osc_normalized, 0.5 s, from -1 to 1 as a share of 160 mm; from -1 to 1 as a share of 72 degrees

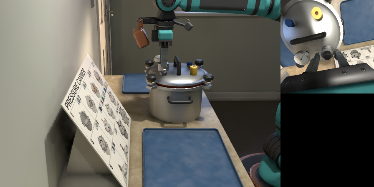R 633 36 1088, 0 0 -100, 8 100 0, 50. Camera 820 1115 1439, -9 -91 -40, -100 9 0

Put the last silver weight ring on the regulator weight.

[-0.165, -0.011, 0.437, 0.000, 0.000, 0.000, 0.09]
